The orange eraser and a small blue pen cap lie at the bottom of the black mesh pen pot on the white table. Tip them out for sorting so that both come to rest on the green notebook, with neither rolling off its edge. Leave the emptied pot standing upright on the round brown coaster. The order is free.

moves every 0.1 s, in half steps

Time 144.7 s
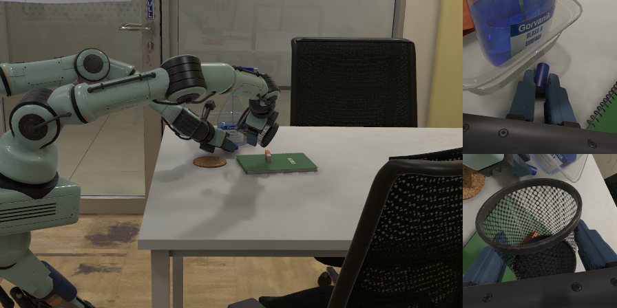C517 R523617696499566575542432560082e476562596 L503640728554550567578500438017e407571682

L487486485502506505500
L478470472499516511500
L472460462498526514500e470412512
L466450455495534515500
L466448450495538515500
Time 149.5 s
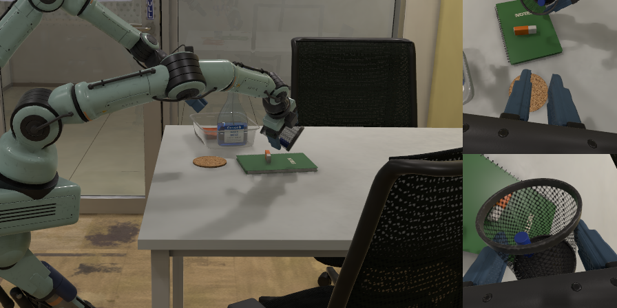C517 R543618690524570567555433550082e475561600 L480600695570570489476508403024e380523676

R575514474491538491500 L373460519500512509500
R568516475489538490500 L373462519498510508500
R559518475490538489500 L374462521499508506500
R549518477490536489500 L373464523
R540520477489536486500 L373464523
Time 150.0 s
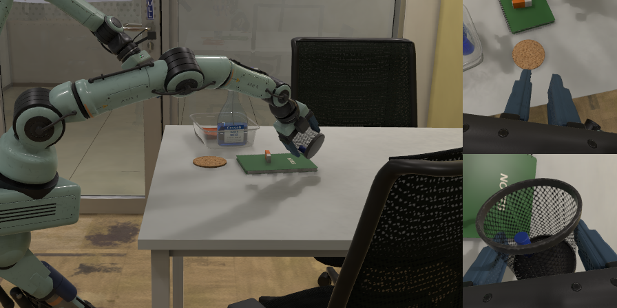C517 R557622684546572552563432538082e473561608 L452591699567573485470507405024e357512679

R533520478489536486500 L375464524
R523520480488534483500 L385466522497500501500
R516518481488534483500 L399472520498498499500
R508516484485532481500 L426480515
R502512486483530481500 L450486511501498498500
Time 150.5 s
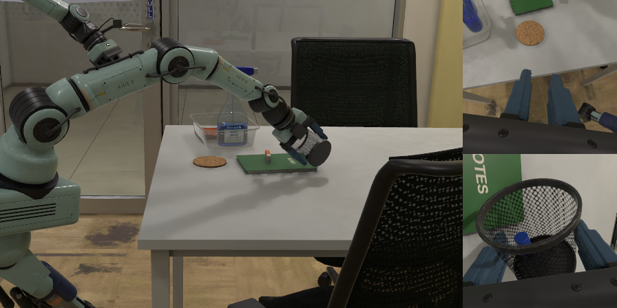C517 R561627680566569530562427529082e467556623 L429585703567572485471506404024e331509681

R498506490477526478500 L475492506500498500500
R495498496476520477500
R495494502472512475500 L497500501
R496492505471506477500
R495496506472502480500e466526552
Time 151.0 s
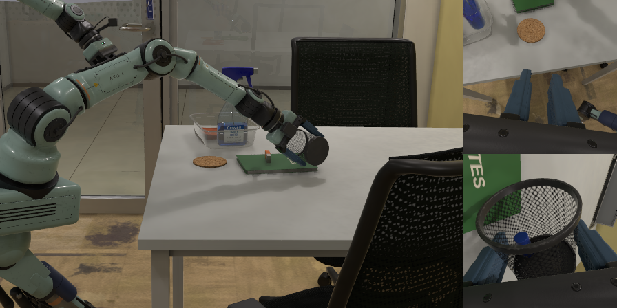C517 R561627680580559510553423537082e454559642 L427584704567572485472506404024e327510681

R495498506475502483500
R495504506478500485500
R495506506479500488500
R497506507483500490500
R497504505485500490500
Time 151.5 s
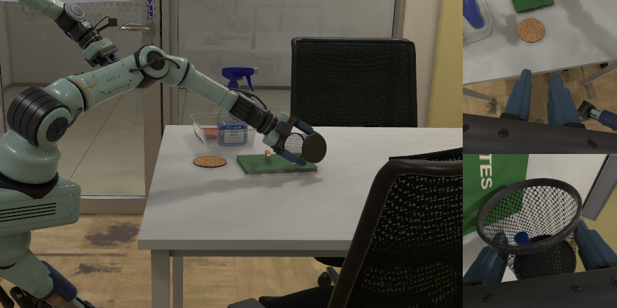C517 R560627681586552501545425549082e449565650 L427584704567572485472506404024e328510681

R497502505486500491500
R496498505488500492500
R496496505488500492500
R496496503488500492500
R498496504488500492500
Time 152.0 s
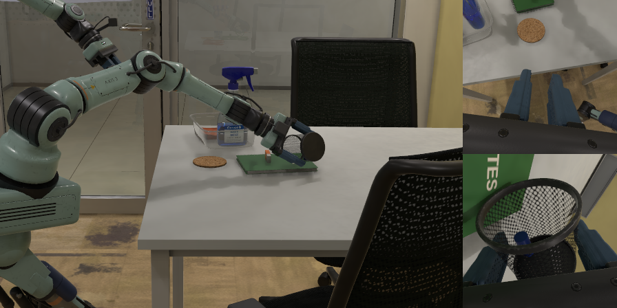C517 R559627682589546496540427556082e446569653 L427584704567572485472506404024e328510681

R497494505488500492500
R497494507490500493500
R495492506490500493500
R496494505488500492500
R496496505488500492500
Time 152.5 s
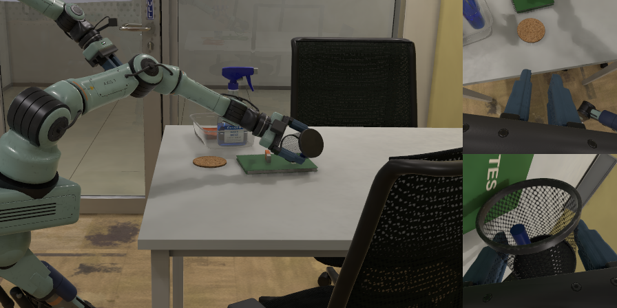C517 R558626684591540493536430562082e444571655 L427584704567572485472506404024e328509681

R497496505488500492500
R497494505490500493500
R497494505490500493500
R498496504491500496500
hold
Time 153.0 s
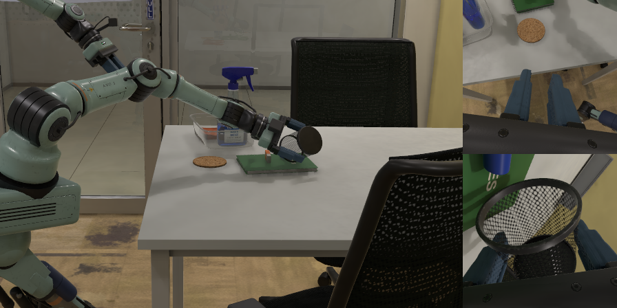C517 R557625685593535490532434567082e443575656 L427584704567572485472506404024e328510681

hold
hold
R503496495 L500500500500500500540
R506492487 L500500500500500500540
R512486479 L500500500500500500540
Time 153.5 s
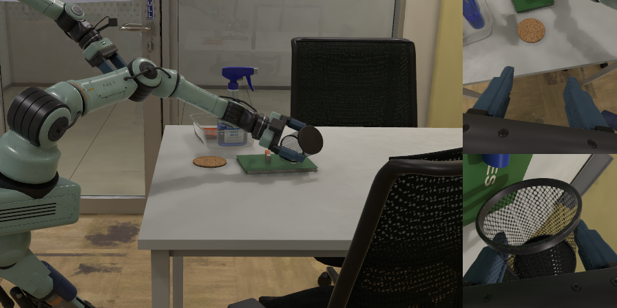C517 R558624683593535490532434568082e443574656 L427584704567572485472506404064e328510681

R515482474502502501500 L500500500500500500530
R513476473511502505500
R508476475521500512500
R498478481531500519500
R491482487536500522500
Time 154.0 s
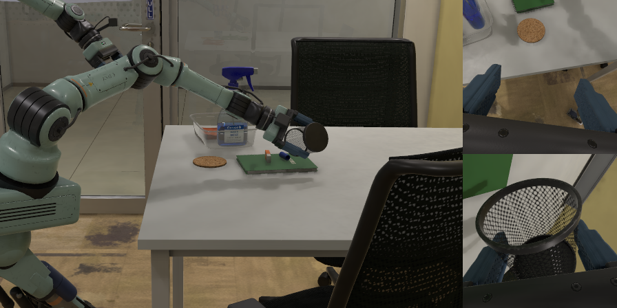C517 R560620678590544494539428558082e445566653 L427584704567572485472506404094e328509681

R485484495538500523500
R479486497538500523500
R475486501538500523500
R470488501540500524500
R466490506540500524500
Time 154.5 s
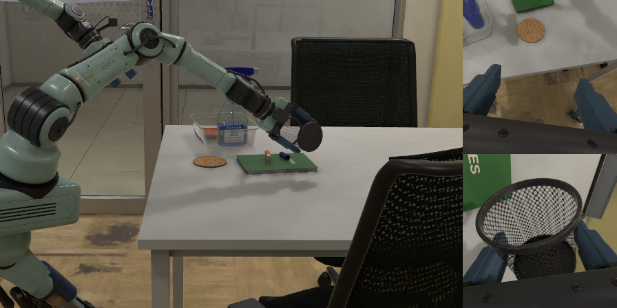C517 R555617678581558510552422535082e446550645 L427584704567572485472506404094e328509681

R463492507537500525500
R458494509537500525500
R455496510537500525500
R453496510540500524500
R449498513538500523500
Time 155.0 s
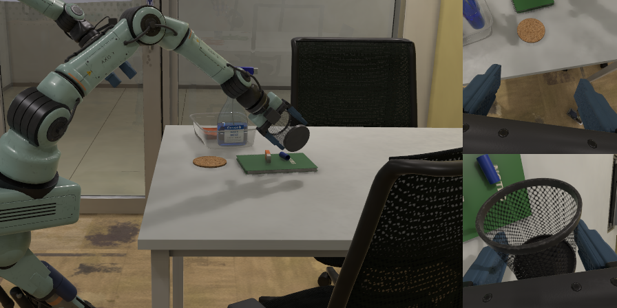C517 R545615680569567528567426512082e449538633 L427584704567572485472506404094e328510681

R446498511538502523500
R442500514537500525500
R439500515539500525500
R439502517538500523500
R434504517538500523500
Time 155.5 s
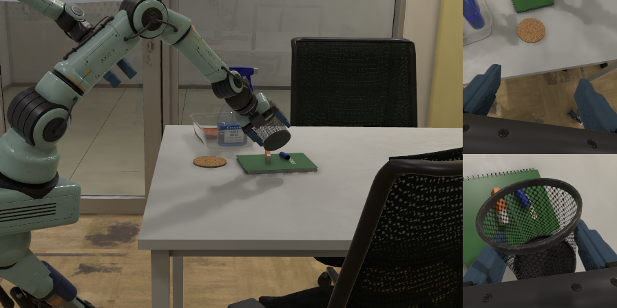C517 R532616683557567548579439492082e451531620 L427584704567572485472506404094e328510681

R431506518538500523500 L500500500
R430504517540500524500
R427506518538500523500e522498440
R424508519538500523500
R422510518538500523500
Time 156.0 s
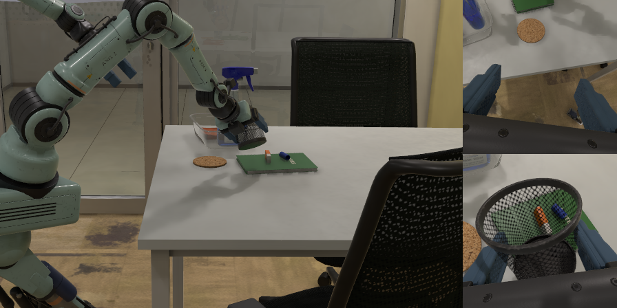C517 R516617687545559567588459476082e455529608 L427584704567572485472506404094e328509681

R421510517538500523500e523514458
R417512515538500523500e521516466
R414514516538500523500e522520477
R414516516538500523500e520524490
R415518515538500523500e524528496
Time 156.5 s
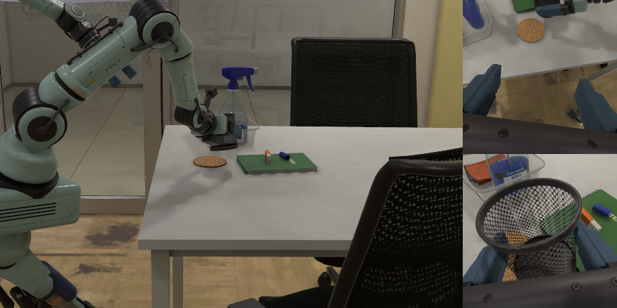C517 R497620691536545582593484467082e460532601 L427584704567572485472506404094e328509681

R421520513534498521500e529538496
R437518507527498518500e529538492
R455514505519500511500e524532492
R477506502510500507500
hold
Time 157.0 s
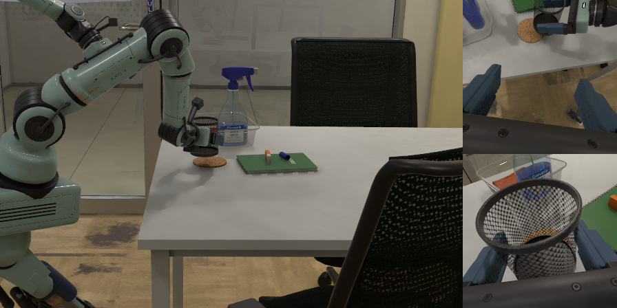C517 R485623692532534588594500466082e465539600 L427584704567572485472506404094e328510681

hold
hold
R506502512
R509506527
R516512545e518534518
R520520556e524546520
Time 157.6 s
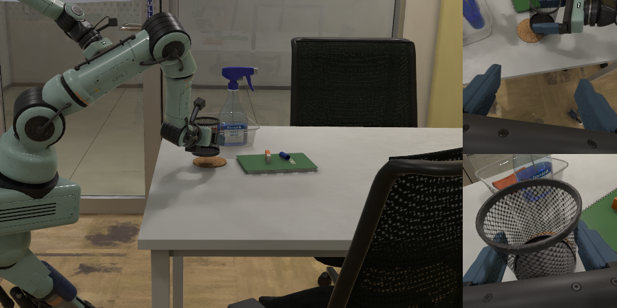C517 R487624696532534589594500466082e466542602 L427584704567572485472506404094e328509681

R519530549e523550522
R514538536e519548525
R507534519e513536520
R503526508
R501518503
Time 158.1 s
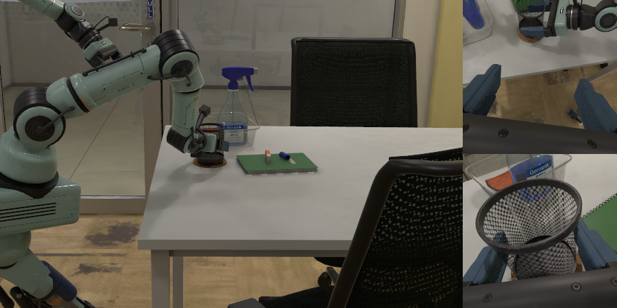C517 R490631704532534589594500466082e470551606 L427584704567572485472506404094e328509681

R500510500
R500506500
hold
hold
R500502500500500500514
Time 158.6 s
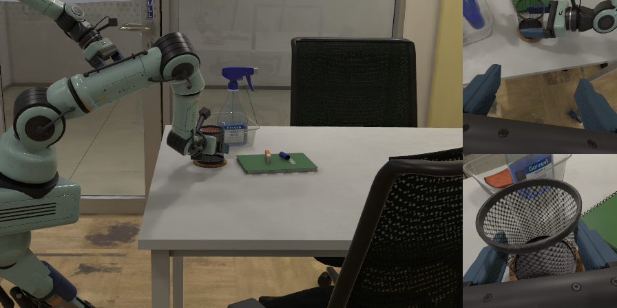C517 R490632704532534589594500466082e471552607 L427584704567572485472506404094e328509681

hold
hold
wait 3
R497496492
R493492481
R487482463
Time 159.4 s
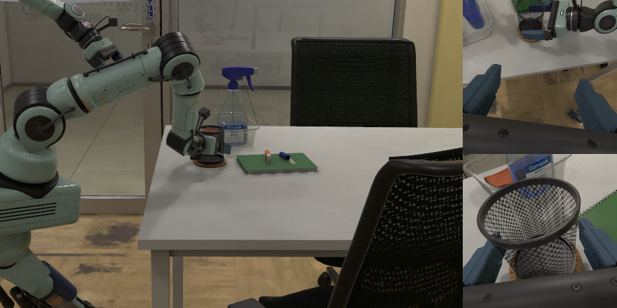C517 R489632702532534589594500466094e471552606 L427584704567572485472506404094e328509681

R480472446
R474458430
R471444422
R472432424
R475426432
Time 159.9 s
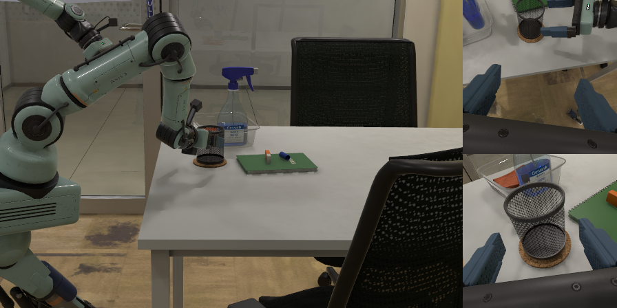C517 R484622687532534588594500466094e465539595 L427584704567572485472506404094e328509681

R481436451
R486452469
R494474486
hold
hold
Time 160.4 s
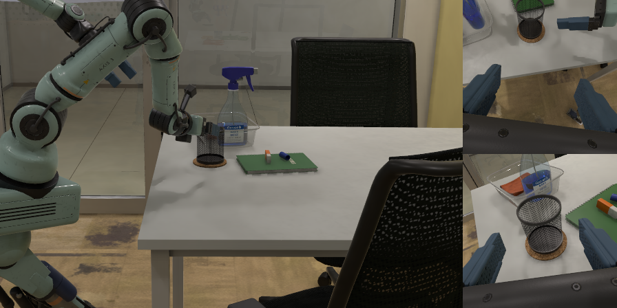C517 R481612680532534588594500466094e458529589 L427584704567572485472506404094e328509681

hold
hold
hold
hold
hold
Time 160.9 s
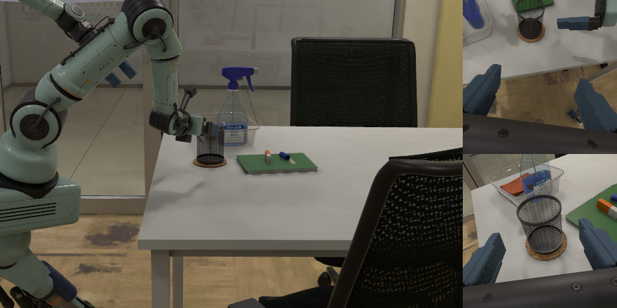C517 R481612680532534589594500466094e458529589 L427584704567572485472506404094e328509681

hold
hold
hold
hold
hold
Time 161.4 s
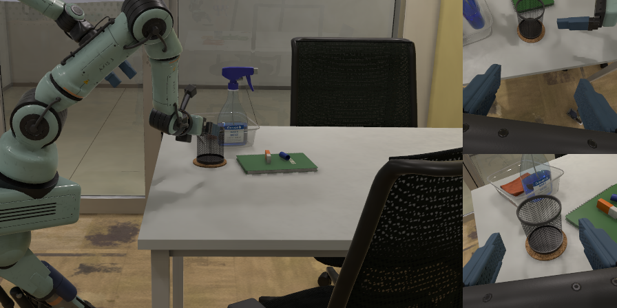C517 R481612680532534589594500466094e458529589 L427584704567572485472506404094e328509681

done
